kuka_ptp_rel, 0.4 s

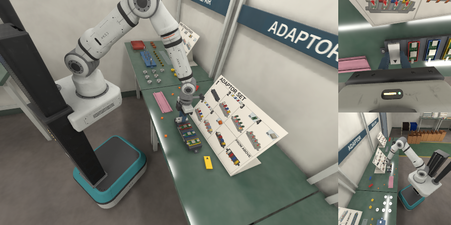R joints 62 44 110 0 26 -27, 297 -441 848, 0 0 -100, -57 -82 0, 29. Torso joints 556. Base. Camera -263 -694 1480, 61 37 -70, 58 -81 7

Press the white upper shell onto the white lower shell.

PTP_REL {A1 -0.94, A2 0.39, A3 -2.83, A4 -3.59, A5 6.03, A6 4.07}
GRIP(0.0)
